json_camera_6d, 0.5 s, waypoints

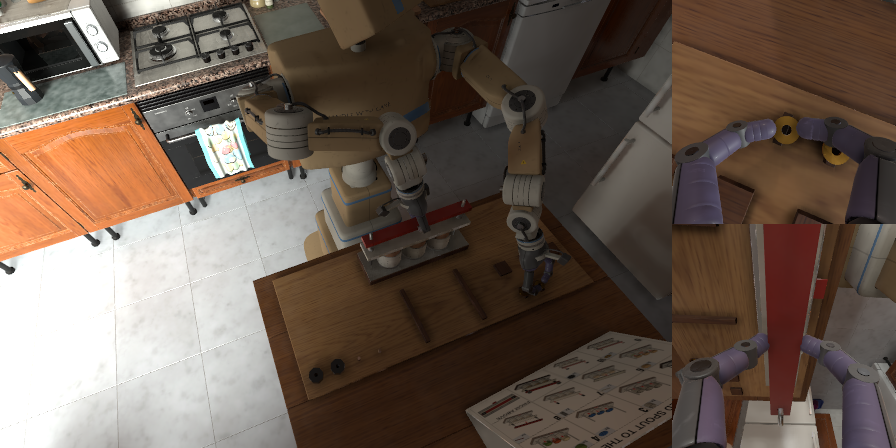R 205 -6 949, 28 47 84, -35 -76 55, 24, tips 0 -20 146, 0 21 146. L 540 162 984, 43 78 46, -72 60 -35, 16, tips 0 18 130, 0 -14 131. Base. Camera 963, -7 -57 -82
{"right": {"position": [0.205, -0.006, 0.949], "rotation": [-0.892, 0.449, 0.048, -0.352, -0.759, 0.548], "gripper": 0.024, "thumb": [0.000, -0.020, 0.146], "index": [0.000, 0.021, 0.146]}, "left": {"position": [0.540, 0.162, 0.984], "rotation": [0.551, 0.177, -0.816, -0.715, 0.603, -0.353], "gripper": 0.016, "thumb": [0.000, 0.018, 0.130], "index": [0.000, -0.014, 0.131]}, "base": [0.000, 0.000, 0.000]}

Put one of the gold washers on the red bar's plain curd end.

{"right": {"position": [0.204, -0.012, 0.941], "rotation": [-0.892, 0.449, 0.047, -0.353, -0.759, 0.547], "gripper": 0.047, "thumb": [0.000, -0.032, 0.146], "index": [0.000, 0.032, 0.146]}, "left": {"position": [0.513, 0.119, 0.954], "rotation": [0.537, 0.186, -0.823, -0.732, 0.588, -0.344], "gripper": 0.001, "thumb": [0.000, 0.015, 0.128], "index": [0.000, -0.008, 0.128]}, "base": [0.000, 0.000, 0.000]}
